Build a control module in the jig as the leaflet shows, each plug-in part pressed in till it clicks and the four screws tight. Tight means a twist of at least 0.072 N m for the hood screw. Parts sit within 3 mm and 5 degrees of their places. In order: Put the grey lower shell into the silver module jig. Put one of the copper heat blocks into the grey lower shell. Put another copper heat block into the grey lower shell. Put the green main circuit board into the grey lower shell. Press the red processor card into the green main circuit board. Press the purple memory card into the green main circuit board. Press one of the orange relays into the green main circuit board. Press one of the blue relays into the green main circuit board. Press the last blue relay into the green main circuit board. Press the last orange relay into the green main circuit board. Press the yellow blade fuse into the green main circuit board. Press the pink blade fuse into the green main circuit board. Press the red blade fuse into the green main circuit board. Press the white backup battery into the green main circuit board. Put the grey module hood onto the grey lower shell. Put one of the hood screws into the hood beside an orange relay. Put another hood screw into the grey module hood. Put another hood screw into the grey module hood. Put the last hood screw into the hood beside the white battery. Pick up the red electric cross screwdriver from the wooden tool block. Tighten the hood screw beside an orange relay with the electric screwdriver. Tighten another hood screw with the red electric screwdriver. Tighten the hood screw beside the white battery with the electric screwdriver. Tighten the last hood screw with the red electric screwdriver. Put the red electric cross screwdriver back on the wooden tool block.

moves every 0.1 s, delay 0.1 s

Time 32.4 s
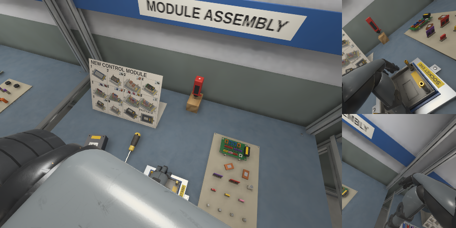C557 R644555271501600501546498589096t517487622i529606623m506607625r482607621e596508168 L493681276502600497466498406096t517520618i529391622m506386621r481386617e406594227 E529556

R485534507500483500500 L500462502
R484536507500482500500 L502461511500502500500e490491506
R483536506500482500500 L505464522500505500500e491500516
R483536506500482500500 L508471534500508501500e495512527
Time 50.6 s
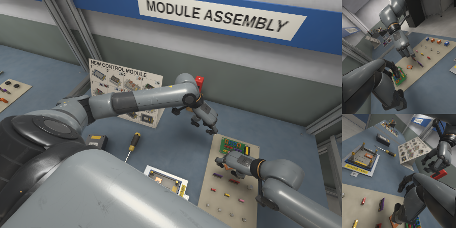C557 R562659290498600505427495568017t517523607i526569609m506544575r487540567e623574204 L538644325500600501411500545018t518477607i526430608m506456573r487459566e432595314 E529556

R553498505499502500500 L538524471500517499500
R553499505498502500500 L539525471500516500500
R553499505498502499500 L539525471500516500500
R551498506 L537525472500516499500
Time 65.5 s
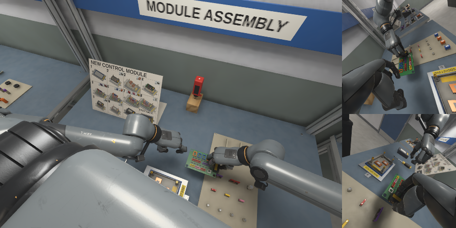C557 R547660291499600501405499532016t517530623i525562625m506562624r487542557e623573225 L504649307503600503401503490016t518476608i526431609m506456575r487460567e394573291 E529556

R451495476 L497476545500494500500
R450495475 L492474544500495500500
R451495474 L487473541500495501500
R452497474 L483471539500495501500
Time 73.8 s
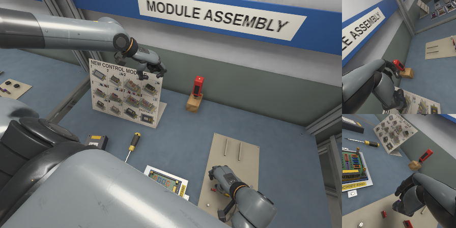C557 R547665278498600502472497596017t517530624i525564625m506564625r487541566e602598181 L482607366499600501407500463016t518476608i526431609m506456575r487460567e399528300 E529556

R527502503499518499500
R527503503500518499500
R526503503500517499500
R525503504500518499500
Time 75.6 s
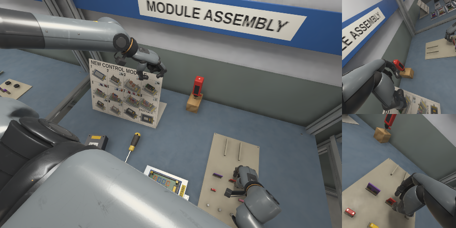C557 R573676282500600501533499594017t517530624i525564625m506564625r487541566e590605176 L482607366499600501407500463016t518476608i526431609m506456575r487460567e399528300 E529556

R499509499
R499507499e500501502
R500504499
hold
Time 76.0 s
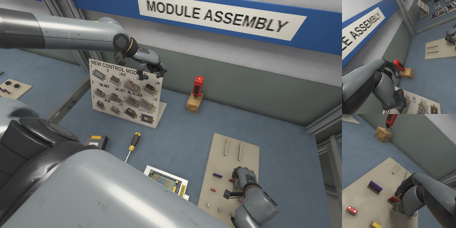C557 R573679282500600502532498595017t517530624i525564625m506564625r487541566e589605176 L482607366499600501407500463016t518476608i526431609m506456575r487460567e399528300 E529556

hold
Rt500505500i500496500m500497500
Rt500507500i499494500m500495500
R500501500m500495500
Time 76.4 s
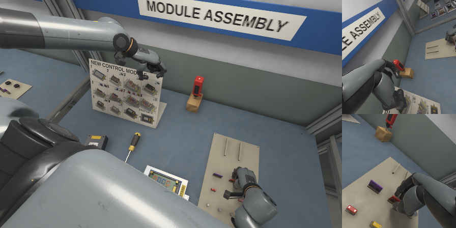C557 R573680282500600502532498595013t517532624i525562625m506562625r487541566e589605176 L482607366499600501407500463016t518476608i526431609m506456575r487460567e399528300 E529556

Rt500506500i499494500m500495500
Rt500506500i499494500m500495500
Rt500505500i499494500m500495500
Rt500501499i500498499m500495500
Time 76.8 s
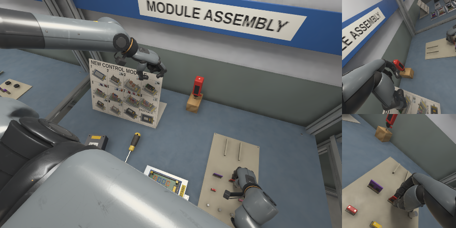C557 R573680282500600502532498595001t517538624i524556625m506557625r487541566e589605176 L482607366499600501407500463016t518476608i526431609m506456575r487460567e399528300 E529556

Rt501507497i500496498m500498498
Rt502515495i499493497m500495497r500500498
Rt503522492i499489496m500493496r500500497
Rt503521492m500492496
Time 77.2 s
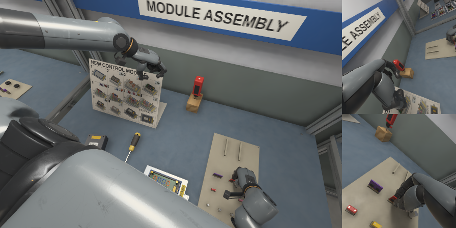C557 R573680282500600502532498595000t517540624i524555625m506555624r487541565e589605176 L482607366499600501407500463016t518476608i526431609m506456575r487460567e399528300 E529556

Ri499488495r500500497
Rr500500497
R500498500
R500489500r500500497
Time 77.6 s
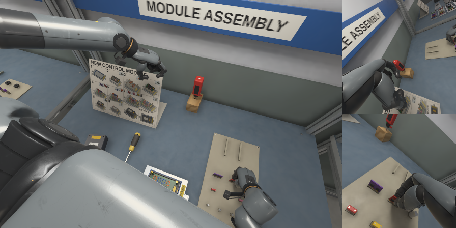C557 R573680282500600502532498595000t517541624i524554625m506555624r487541561e589605176 L482607366499600501407500463016t518476608i526431609m506456575r487460567e399528300 E529556

R499479499
R496470499
R490466498r500501498
R474473498
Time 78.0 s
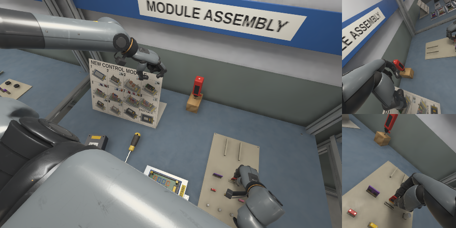C557 R572672282500600502532498595000t516541624i524554625m506555624r487541559e591603175 L482607366499600501407500463016t518476608i526431609m506456575r487460567e399528300 E529556

R459484498e485512504
R450491498r500501499e479517506
R447493498e473518506
R448495497e471517506
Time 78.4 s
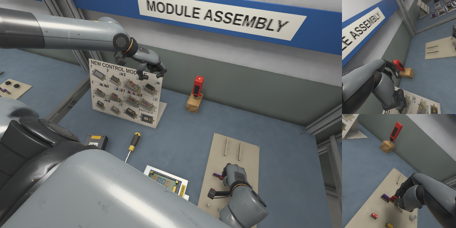C557 R553663280501600502532498595000t516541624i524554625m506555624r487542557e585607175 L482606366499600501407500463016t518476608i526431609m506456575r487460567e399527300 E529556

R449497496e471515507
R448497496e470514508
R447496497e468513510
R447497498e467512511
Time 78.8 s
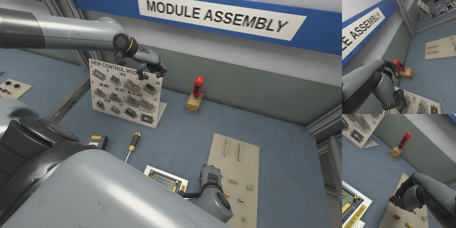C557 R531661279501600502532498595000t516541624i524554625m506555624r486542557e572614178 L482607366499600501407500463016t518476608i526431609m506456575r487460567e399528300 E529556

R447497498e467510511
R447496497e467508511
R448496496e468505510
R450497496e469503511
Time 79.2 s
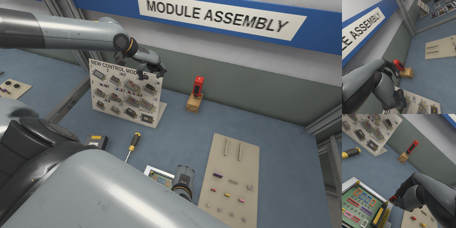C557 R507659277501600502532498595000t516541624i524554625m506555624r486542557e557619183 L482607366499600501407500463016t518476608i526431609m506456575r487460567e399527300 E529556

R452498497500500501500e470502511
R458501497
R466506497
R479512498500499501500
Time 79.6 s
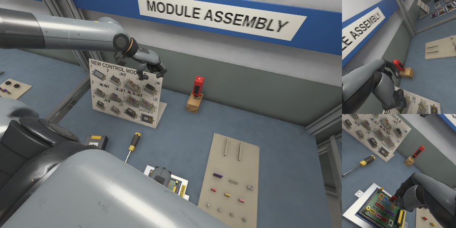C557 R488659275500600502533498595000t516541624i524554625m506555624r486542557e544620187 L482607366499600501407500463016t518476608i526431609m506456575r487460567e399528300 E529556

R490517499
R497519500
R500519501
R501517500
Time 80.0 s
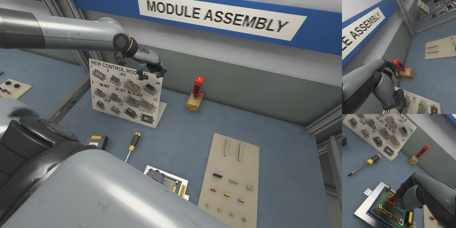C557 R483667275500600502532498595000t516541624i524554625m506555624r486542557e541620189 L482607366499600501407500463016t518476608i526431609m506456575r487460567e399528300 E529556

R500514500
R500508500
hold
hold
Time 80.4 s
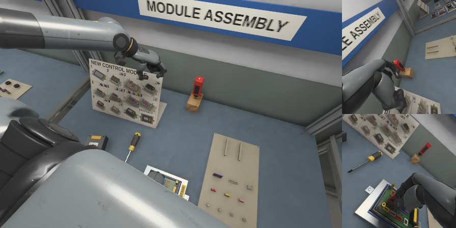C557 R483672275500600502532498595000t516541624i524554625m506555624r486542557e542620190 L482607366499600501407500463016t518476608i526431609m506456575r487460567e399528300 E529556

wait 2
R501502501502502498500
R502504502504503497500
hold
R500501501501500499500
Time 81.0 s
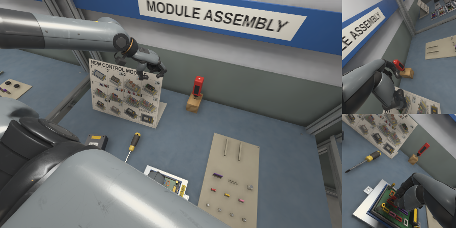C557 R484672276502600505534495594000t516541624i524554625m506555624r486542557e542620190 L482607366499600501407500463016t518476608i526431609m506456575r487460567e399528300 E529556

hold
hold
R501503499
R502506499500500501500
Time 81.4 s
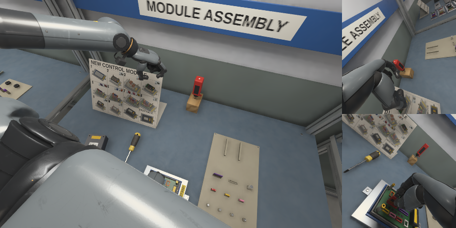C557 R484673276503600506534494594000t516541624i524554625m506555624r486542557e542620191 L482607366499600501407500463016t518476608i526431609m506456575r487460567e399528300 E529556

R501507500
R501508500
R501509499
R501510499
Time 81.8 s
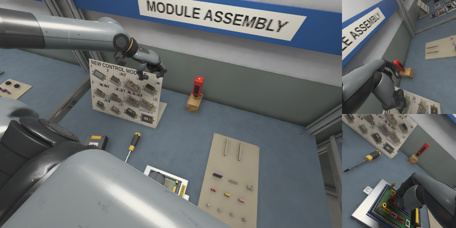C557 R484675276502600506534493594000t516541624i524554625m506555624r486542557e542620191 L482607366499600501407500463016t518476608i526431609m506456575r487460567e399528301 E529556

hold
R501507499
hold
hold
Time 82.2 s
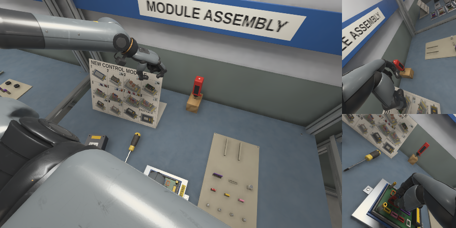C557 R484675276502600507534493594000t516541624i524554625m506555624r486542557e542620191 L482607366499600501407500463016t518476608i526431609m506456575r487460567e399528301 E529556

R501503499
R501500499t503515494i499491496m500494497
R501499499t501505498i500497499m500498499
Rt500499500i500501500m500500499
Rt500499500i500501500m500501500
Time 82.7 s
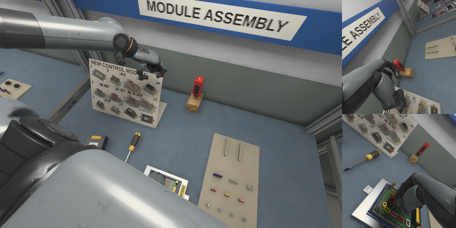C557 R484675276502600506534494594000t517540624i524555625m506555624r486542557e542620190 L482607366499600501407500463016t518476608i526431609m506456575r487460567e399527300 E529556

Rt500499500i500502500m500502500
Rt500498500i500502500m500502500
Rt500494500i501506500m500506500r500499501
Rt500493500r500499505
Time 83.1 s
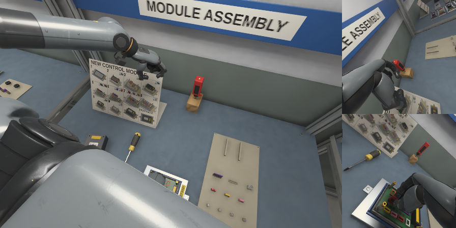C557 R484675276502600506534494594003t516538624i524557625m506558624r486542557e542620191 L482606366499600501407500463016t518476608i526431609m506456575r487460567e399527300 E529556

Rt500495500i500504500m500503501r500498506
Rr500498506
Rm500499500r500499505
hold
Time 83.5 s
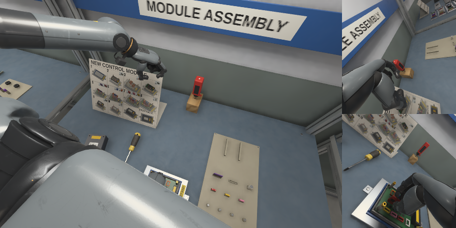C557 R484675276502600506534494594014t516532624i525562625m506562625r487540564e542620191 L482607366499600501407500463016t518476608i526431609m506456575r487460567e399527300 E529556

Ri500499500
Rr500500501
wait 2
R500489500
R501478501t500498500i500502500m500502500e500500499
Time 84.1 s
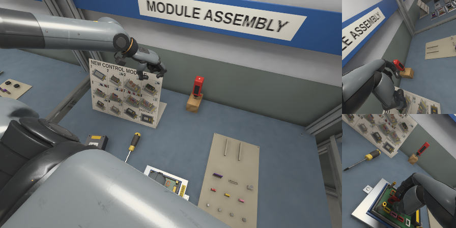C557 R484674276502600506534494594013t516532624i525561625m506561625r487540566e542620191 L482607366499600501407500463016t518476608i526431609m506456575r487460567e399528300 E529556

R506470501e503500497
R515469502m500502500
R531481504
R545496506499500500500
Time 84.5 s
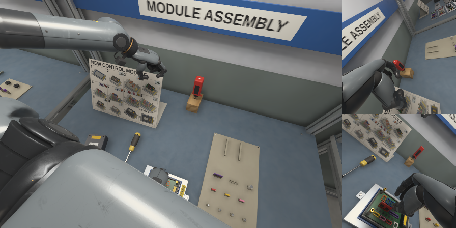C557 R489662277502600506534494594017t516530624i525563625m506563625r487540566e544620189 L482607366500600501407500463016t518476608i526431609m506456575r487460567e399527300 E529556

R551503508
R551505508499500500500
R551505508499500500500e532497495
R553504508499500500500
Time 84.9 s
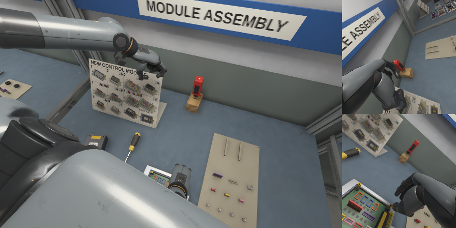C557 R508663280501600504534495594017t516530624i525563625m506563625r487540566e555619185 L482606366499600501407500463016t518476608i526431609m506456575r487460567e399527300 E529556

R553504507
R555505507499500500500
R554505508
R553505508e531490499
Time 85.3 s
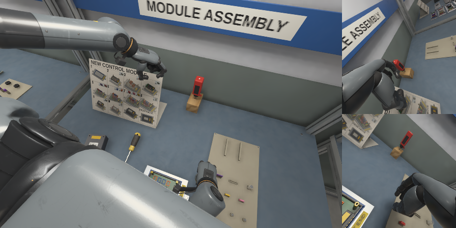C557 R534665284501600503534497594017t516530624i525563625m506563625r487540566e569617182 L482607366500600501407500463016t518476608i526431609m506456575r487460567e399527300 E529556

R548507508499500500500
R540509507
R527513504
R514517502500500499500
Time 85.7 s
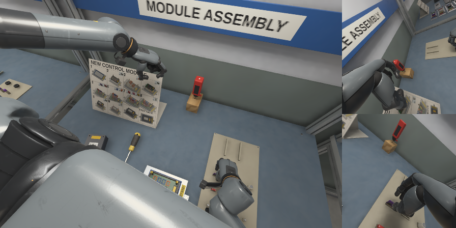C557 R553669287500600501534499594017t516530624i525563625m506563625r487540566e581613182 L482607366499600501407500463016t518476608i526431609m506456575r487460567e399527300 E529556

R505517501
R501513501
R500507500
hold
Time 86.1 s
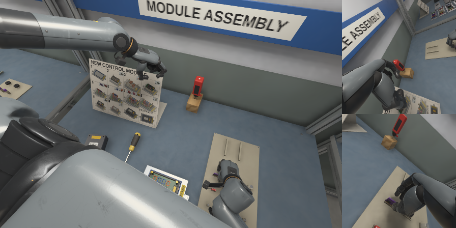C557 R556675288501600501533498594017t516530624i525563625m506563625r487540566e582613183 L482606366499600501407500463016t518476608i526431609m506456575r487460567e399527300 E529556

hold
hold
R498504501500499500500
R497508501
R498509501
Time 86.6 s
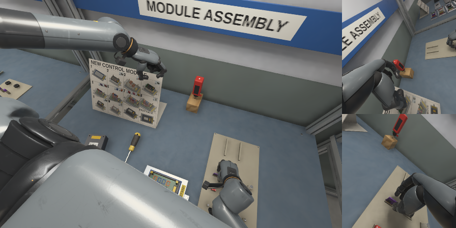C557 R556676288501600501533498594017t516530624i525563625m506563625r487540566e581613183 L482606366499600501407500463016t518476608i526431609m506456575r487460567e399527300 E529556

R499508501
R500505500
hold
hold
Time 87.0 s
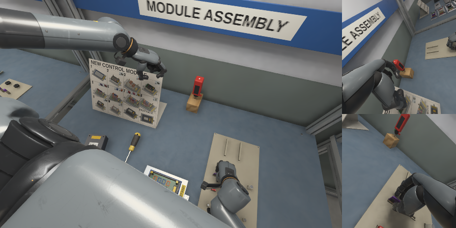C557 R555680288501600501533498595017t516530624i525563625m506563625r487540566e581613183 L482607366499600501407500463016t518476608i526431609m506456575r487460567e399527300 E529556

R500500500t500504500i500495500m500497500
Rt500506500i499493500m500495500
Ri499493499m500495500
Rt500506500i499493499m500495500
